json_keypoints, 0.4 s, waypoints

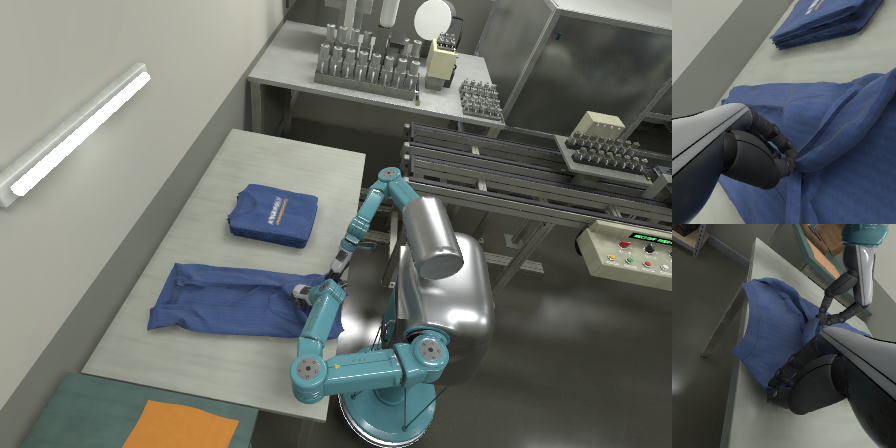R 348 -157 29, 0 0 -100, 49 87 0, 0, tips 15 38 125, 21 51 126, 3 47 124. L 451 4 54, -1 0 -100, -92 39 1, 0, tips 15 -48 120, 23 -55 124, 3 -53 124. Base. Camera 378 682 1219, 1 -69 -73, -98 -15 13
{"right": {"points": [347.5, -157.3, 148.6, 343.0, -165.6, 28.5, 352.8, -148.2, 28.6], "thumb": [14.8, 38.0, 124.8], "index": [21.4, 50.9, 125.8], "middle": [2.6, 47.0, 124.3]}, "left": {"points": [452.1, 3.9, 173.7, 442.0, 7.7, 53.7, 460.4, -0.2, 53.6], "thumb": [14.8, -48.3, 120.5], "index": [23.1, -55.0, 124.4], "middle": [3.2, -53.4, 124.3]}, "base": [0.0, 0.0, 0.000]}

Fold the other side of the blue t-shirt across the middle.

{"right": {"points": [347.5, -157.2, 148.6, 343.0, -165.6, 28.6, 352.8, -148.0, 28.6], "thumb": [18.8, 68.2, 110.4], "index": [18.8, 30.2, 115.8], "middle": [4.7, 39.8, 120.1]}, "left": {"points": [457.0, 12.7, 162.7, 446.7, 16.2, 42.8, 465.3, 8.8, 42.7], "thumb": [18.3, -64.8, 112.0], "index": [20.2, -39.8, 117.2], "middle": [4.2, -46.2, 120.9]}}
